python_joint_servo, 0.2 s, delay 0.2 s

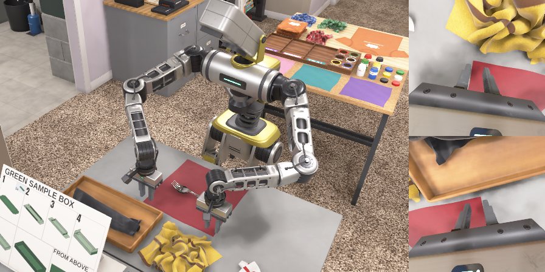R joints 79 17 -97 69 -96 78 -131, 516 -82 855, -1 -1 -100, 8 -100 1, 28. L joints 63 36 -72 84 68 -89 49, 494 194 855, 0 0 -100, 8 -100 0, 28. Torso joints 432. Base. Camera 1328 688 1952, -67 -44 -59, -58 81 5
right.servo_j([1.387, 0.302, -1.693, 1.212, -1.679, 1.360, -2.287])
right.gripper.move(0.028)
left.servo_j([1.099, 0.636, -1.259, 1.474, 1.194, -1.552, 0.858])
left.gripper.move(0.028)
torso.move(0.432)
base.move(0.000, 0.000, 0.000)

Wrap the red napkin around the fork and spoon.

right.servo_j([1.369, 0.297, -1.702, 1.201, -1.696, 1.336, -2.289])
left.servo_j([1.081, 0.630, -1.265, 1.458, 1.180, -1.529, 0.850])
